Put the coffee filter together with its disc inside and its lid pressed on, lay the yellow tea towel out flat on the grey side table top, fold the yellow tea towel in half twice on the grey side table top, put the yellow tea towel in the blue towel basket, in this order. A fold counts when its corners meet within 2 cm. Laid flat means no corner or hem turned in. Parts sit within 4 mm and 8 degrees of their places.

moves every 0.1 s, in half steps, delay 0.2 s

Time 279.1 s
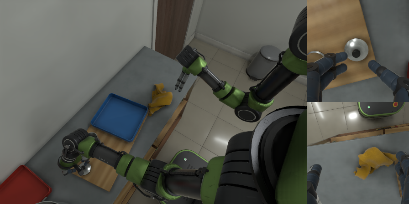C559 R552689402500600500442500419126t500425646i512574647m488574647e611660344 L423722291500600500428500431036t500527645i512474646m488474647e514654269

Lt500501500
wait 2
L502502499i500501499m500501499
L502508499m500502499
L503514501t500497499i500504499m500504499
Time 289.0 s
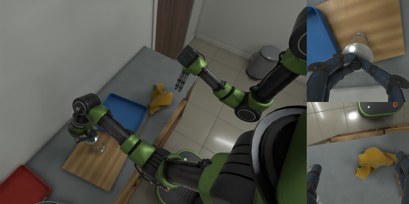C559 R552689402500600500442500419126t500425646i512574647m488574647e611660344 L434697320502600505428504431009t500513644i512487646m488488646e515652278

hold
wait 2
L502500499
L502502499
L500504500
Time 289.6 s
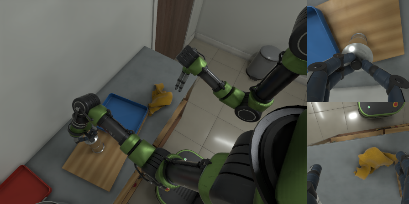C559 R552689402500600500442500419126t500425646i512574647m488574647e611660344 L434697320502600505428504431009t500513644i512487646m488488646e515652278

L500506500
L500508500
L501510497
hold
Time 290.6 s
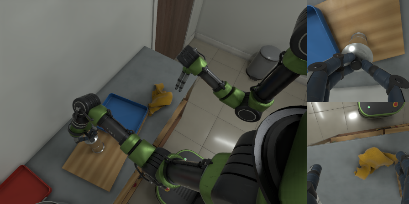C559 R552689402500600500442500419126t500425646i512574647m488574647e611660344 L434697320501600505428504431009t500513644i512486646m488488646e514652278

Li500464498m500454495
Lt500524495i500476495m500473494
Lt500510496
Li500491497m500494498
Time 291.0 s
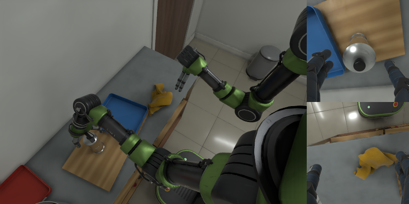C559 R552689402500600500442500419126t500425646i512574647m488574647e611660344 L434699320501600504428504431107t500565649i512440651m488441651e514652278

hold
L504490500i500498499
L504480500498500501500
L504464500496500502500
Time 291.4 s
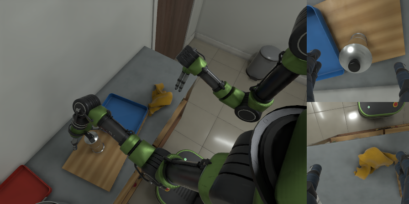C559 R552689402500600500442500419126t500425646i512574647m488574647e611660344 L434699320502600505428504431126t500575646i512427647m488427647e515652278

L504448498495500502500
L506444499493500503500
L508450499
L507466497
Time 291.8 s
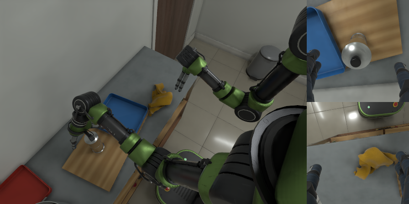C559 R552689402500600500442500419126t500425646i512574647m488574647e611660344 L435694320501600503428503431126t500575645i512426647m488427647e515652279

L504480498498500501500
hold
hold
hold
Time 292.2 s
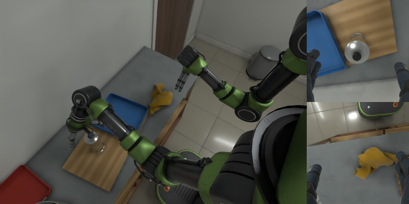C559 R552689402500600500442500419126t500425646i512574647m488574647e611660344 L436687320500600501428500431126t500575645i512426647m488427647e514652280

hold
B500497500
B501490501
B503480502
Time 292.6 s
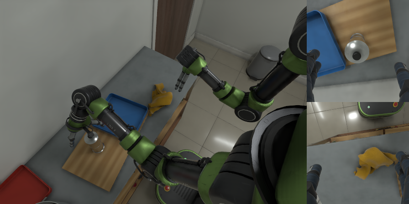C559 R552689402500600500442500419126t500425646i512574647m488574647e611660344 L435687320499600500428500431126t500575645i512426647m488427647e514651280

B504470503
B505461504
B507453504
B508447505
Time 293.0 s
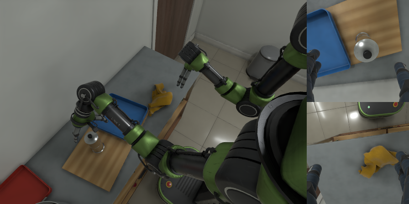C559 R556688410500600500442500418126t500425646i512574647m488574647e615660351 L440687327500600501429500430126t500575645i512426647m488427647e518651286

B508442505
B508438506
B509436506
B509435506
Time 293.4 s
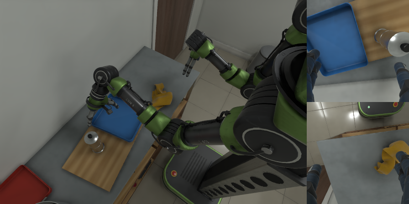C559 R565689431500600500443500418126t500425646i512574647m488574647e625660371 L451687347500600500430500429126t500575645i512426647m488427647e528651306

B509435506
B509438506
B508442506
L500500496 B507448505
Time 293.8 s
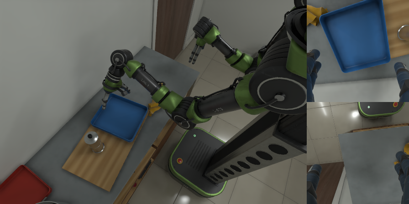C559 R576689456500600500445500417126t500425646i512574647m488574647e636660397 L463687369499600500431500428126t500575645i512426647m488427647e542651330

B506455504
B505463503
B504471503
B503481502
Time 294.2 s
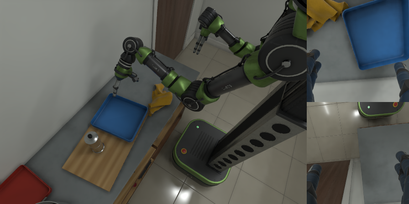C559 R584689476499600500446499416126t500425646i512574647m488574647e646660418 L472686387499600500432499427126t500575645i512426647m488427647e552652349

B501491501
hold
hold
hold
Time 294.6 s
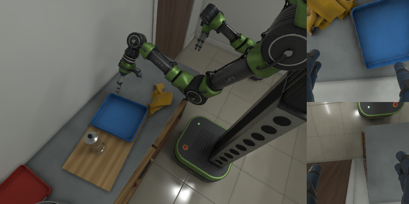C559 R587689482499600500447499415126t500425646i512574647m488574647e649660427 L475687393499600500432499426126t500575645i512426647m488427647e556652357

hold
hold
hold
hold
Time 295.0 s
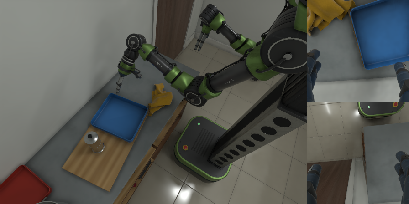C559 R586689481500600500447500415126t500425646i512574647m488574647e649660427 L475687392499600500432500426126t500575645i512426647m488427647e556652357

hold
hold
R501500497 L501500497
R502510499e498512501 L502510499e498510501
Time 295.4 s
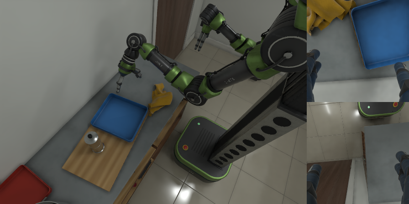C559 R586689481500600500447500415126t500425646i512574647m488574647e649660427 L475687392499600500432500426126t500575645i512426647m488427647e556652357

R502528499e498528501 L502526499e498528501
R502546499e498544501 L502546499e498544501
R502560499e500552500 L502560499e500552500
R502562499e500554500 L502562499e500554500
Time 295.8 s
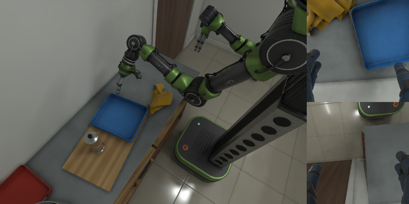C559 R586692481500600500447500415126t500425646i512574647m488574647e649661427 L475690392499600500432500426126t500575645i512426647m488427647e556653357

R502560499e500554500 L502560499e500554500
R502554499e498554501 L502554499e498552501
R502550499e496552502 L502548499e498552501
R502538499e495552502 L502538499e496550502
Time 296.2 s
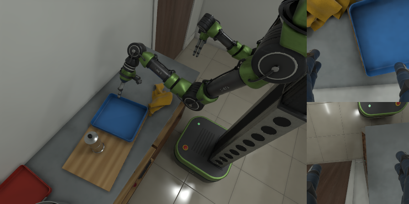C559 R586702481500600500447500415126t500425646i512574647m488574647e650670426 L475700392499600500432500426126t500575645i512426647m488427647e556662357

R500522500 L502522499
hold
hold
hold
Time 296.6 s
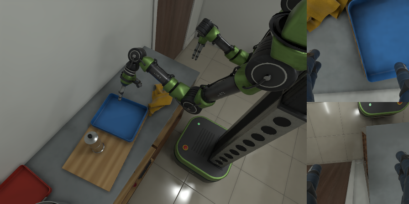C559 R586708481500600500447500415126t500425646i512574647m488574647e649679427 L475706392499600500432500426126t500575645i512426647m488427647e556671357

R498502495500498500500 L502500495
R488504488500496500500t500504500i500496500m500496500 L505502491500502500500t500495500i500504500m500504500
R468506473500492500500t500505500i500495500m500495500 L508502483500506500500t500496502i500503501m500503501
R451508459500486500500t500506500 L514504476500510500500t500489504i500508503m500508503
R432510447500480500500t500504500i500496500m500496500 L517502470500512500500t500496500i500504500m500504500
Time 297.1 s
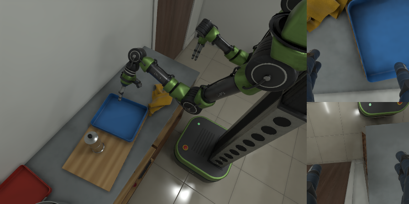C559 R585709481500600500447500415126t500426646i512573647m488573647e649679427 L475707392499600500432500427126t500574645i512427647m488427647e556671357

R421510441500478500500t500508500i500492500m500492500 L518502466500514500500t500494498i500507499m500507499
R413514438500478500500t500502500i500498500m500498500 L519502463500516500500t500495497i500507498m500507498
R412516436500476500500t500511502i500493502m500493502 L519502463500516500500t500497500i500502500m500502500
R415516437498476501500t500505499i500495499m500495499 L519502463500516500500t500499499i500500499m500500499
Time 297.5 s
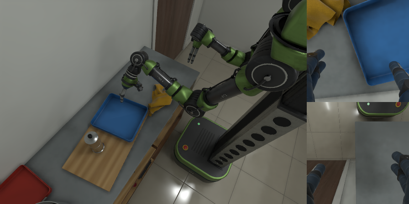C559 R575711473500600500456500410115t500434646i512565647m488565647e645679429 L477707387499600500428500431114t500566647i512435648m488435648e560673353

R418512438499476503500t500510499i500490499m500490499 L520500462500514500500t500492500i500507500m500508500
R418512438499476503500t500508499i500492499m500492499 L520500462500516500500t500490499i500510499m500510499
R415512437498476501500t500511500i500489500m500489500 L520500462500516500500t500489500i500511500m500511500
R412512436500476500500t500511500i500488500m500488500 L522500462500516500500t500497500i500501500m500501500
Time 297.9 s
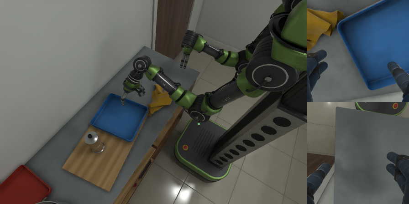C559 R560713462500600501469501405098t500442646i512557647m488557647e637679430 L480708381500600500421500438104t500561646i512439647m488440647e565676349

R411512434500478500500t500505500i500496500m500496500 L523500463500514500500t500490500i500507500m500507500
R417514432501478502500t500514499i500489500m500489500 L523500463500514500500t500497500i500503500m500503500
R421516432499478503500t500505500i500494500m500494500 L521500464500514500500t500492500i500511500m500511500
R424520433499476503500t500505500i500489500m500489500 L521502464500516500500t500495500i500512500m500511500
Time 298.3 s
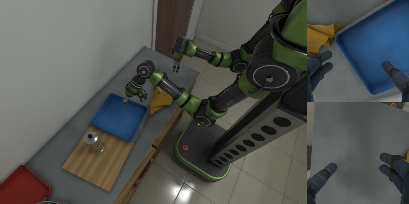C559 R545716452501600501483501402074t500454646i512546647m488546647e626677429 L484708375500600500416500446086t500551646i512448647m488448647e571677344

R425524435498478501500t500505500 L520502462500516500500t500491500i500512500m500512500
R428526438498478501500t500505500 L519502465500514500500t500496500i500502500m500502500
R433524443498482501500t500505500i500495500m500495500 L518502468500512500500t500489499i500506499m500507499
R451518459499486503500i500497499m500497499 L515500476500510500500t500497500i500503500m500504500
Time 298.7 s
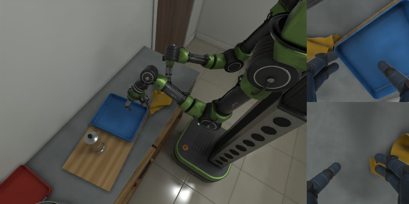C559 R531719440500600501496501400058t500462646i512536647m488536647e615674426 L487708368500600500411500454065t500543646i512460647m488460647e577678340

R471510474t500510498i500492498m500492498 L511500484t500495500i500505500m500505500
R489504490501496502500t500502500i500498500m500498500 Lt500493499i500505499m500505499
Rt500505499i500496500m500496500 L505498498t500483496i500512498m500511498
Rt500497501i500501501m500501501 Lt500501500i500501500m500500501
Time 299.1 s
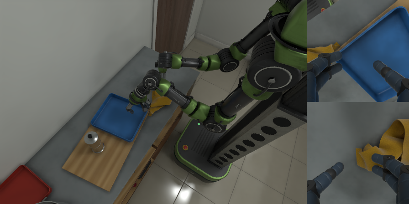C559 R521723432500600500505500400046t500468645i512531646m488531646e608671424 L489709364500600501409500460054t500536645i512465647m488466647e581679338

Lt500505501m500497501
Lt500509502
Rt500499500i500501500m500501500
hold
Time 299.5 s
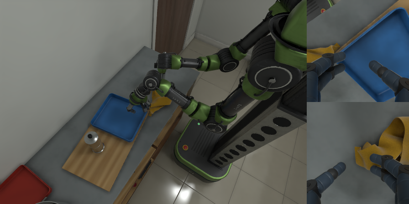C559 R520723432500600501506501400043t500469645i512529647m488529647e607670423 L490709363500600500408500460044t500531645i512469646m488469647e581679338

hold
R503498503 L503498503
hold
hold
hold
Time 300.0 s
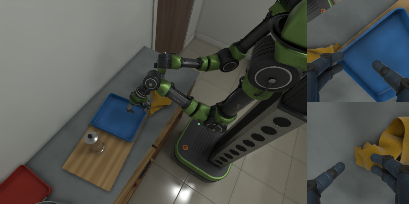C559 R520723432500600501506501400045t500468645i512530647m488530647e607671423 L490709363500600500408500460050t500534645i512467646m488467647e581679338

R502504499
R504514498
R505526496t500504499i500497499m500497499
R506536495t500503500i500497500m500497500
R506542495t500505499i500496499m500496499
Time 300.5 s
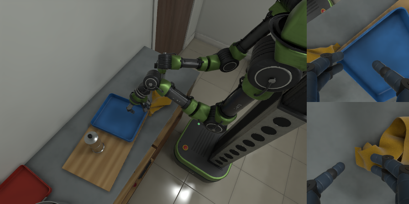C559 R520724432500600501506501400045t500468645i512530647m488530647e607671424 L490709364500600500408500460050t500534645i512467646m488467647e581679338

R506546495t500502501i500498501m500498501
R506546495t500504500i500497500m500497500
R505546498t500500501i500499501m500499501
R504536498
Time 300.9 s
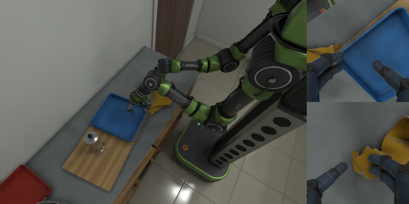C559 R521732431500600501506501400037t500473645i512527646m488527646e608671423 L490709364500600500408500460050t500534645i512467646m488467647e581679338

R502526499t500499500
hold
hold
Rm500501500
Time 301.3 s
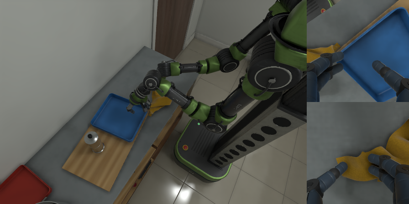C559 R521738430500600501506501400036t500473646i512526647m488526647e608671423 L490709364500600500408500460050t500534645i512467646m488467647e581679338

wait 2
Rt500502499i500498499m500498499
Rt500508498i500493498m500493498
Rt500502499i500497499m500498499
Rt500508498i500493499m500494499
Rt500500501i500500501m500500501
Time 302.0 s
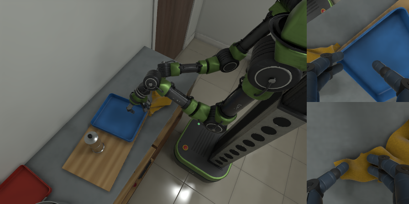C559 R521738430500600501506501400028t500477644i512522646m488522646e608671423 L490709364500600500408500460050t500534645i512467646m488467647e581679338

Rt500506499i500496499m500496499
Rt500497502i500501501m500502501
Rt500505499i500495499m500496499
Rt500499501i500500501m500499501
Rt500503500i500497500m500498500
Rt500509497i500493498m500493498
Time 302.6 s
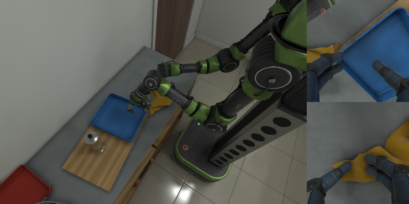C559 R521738430500600501506501400022t500480645i512519646m488520646e608671423 L490709364500600500408500460050t500534645i512467646m488467647e581679338

Rt500501500i500499500m500499500
Rt500505499i500495499m500495499
Rt500496502i500502501m500503501
Rt500504499i500496499m500497500
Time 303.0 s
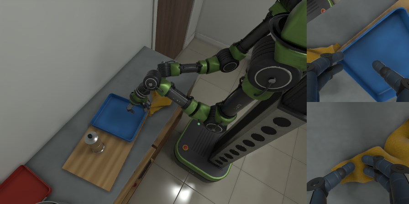C559 R521738430500600501506501400011t500487643i512514645m488515645e607671423 L490709364500600500408500460050t500534645i512467646m488467647e581679338

Rt500497502i500501502m500500502
Rt500502500i500499500m500499500
Rt500497502i500502501m500500501
Rt500504499i500496499m500496499
Rt500512495i500490497m500490497
Rt500519491i500485494m500485494
hold
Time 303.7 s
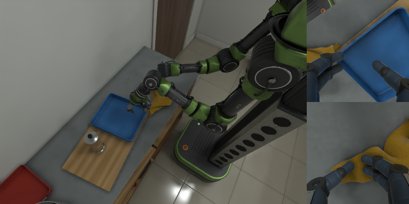C559 R521738430500600501506501400011t500486645i512514646m488514646e607671423 L490709364500600500408500460050t500534645i512467646m488467647e581679338

Rt500514493i500487495m500488495
Rt500513493i500487495m500488495
Rt500513493i500487494
Rt500513493i500487494m500488495
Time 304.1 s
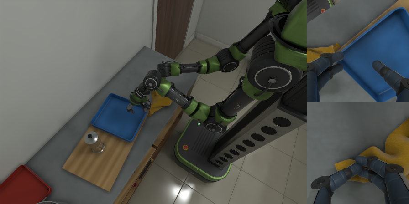C559 R521738430500600501506501400000t500499639i512504643m488504643e607671423 L490709364500600500408500460050t500534645i512467646m488467647e581679338

Rt500514492
Rm500488494
Ri500486493
Rt500514492m500487494
Ri500487493m500488494
R502496499t500507496i500493496m500493497
R502492499t500495503i500503501m500503501
R502490499t500479505i500518503m500518503
R500488500t500487505i500510503m500510503
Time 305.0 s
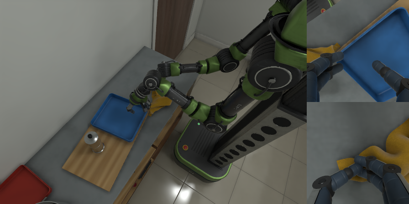C559 R521738430500600501506501400000t500499640i512503644m488503643e607671423 L490709364500600500408500460050t500534645i512467646m488467647e581679338

R502488499t500483503i500515502m500515502
R501486497t500483501i500517501m500517501
Ri500515500
hold
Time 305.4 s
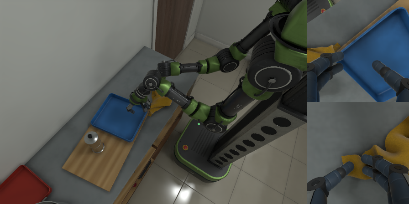C559 R521737430500600501506501400015t500483645i512515647m488516646e608671423 L490709364500600500408500460050t500534645i512467646m488467647e581679338

hold
hold
hold
hold
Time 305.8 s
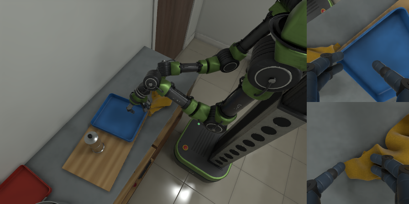C559 R521736430500600501506501400045t500469645i512530647m488530647e608671423 L490709364500600500408500460050t500534645i512467646m488467647e581679338

R499498503496504500500
R496498502492510501500t500501500i500499500m500499500
R490498502487522501500
R485500500484530503500
R481500502481536502500t500504499i500497499m500496499
R481500502479536503500t500501500i500499500m500499500
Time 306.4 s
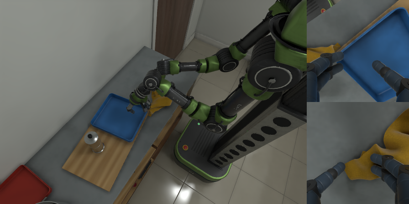C559 R520736430500600497500497400044t500469645i512530647m488530647e606670424 L490709364500600500408500460050t500534645i512467646m488467647e581679338

R483500501481534502500t500503499i500497499m500497499
R487502501486528502500t500500501i500500501m500500501
R494510501490518502500m500500501
R496514502i500501500m500501500
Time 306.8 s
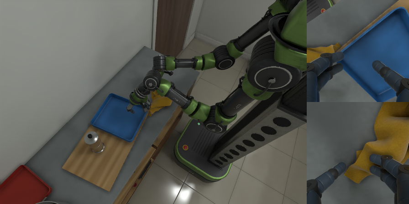C559 R517736430496599486480486403040t500471645i512528646m488528646e601667425 L490709364500600500408500460050t500534645i512467646m488467647e581679338

R498514501
R500510500
hold
R503502501
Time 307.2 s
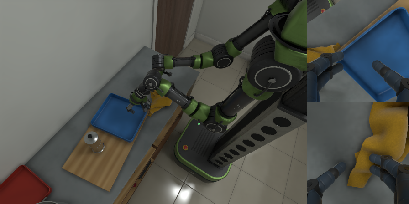C559 R515738430494598482472481406040t500471646i512528646m488528647e599666426 L490709364500600500408500460050t500534645i512467646m488467647e581679338

hold
Rt500499499
hold
hold
hold
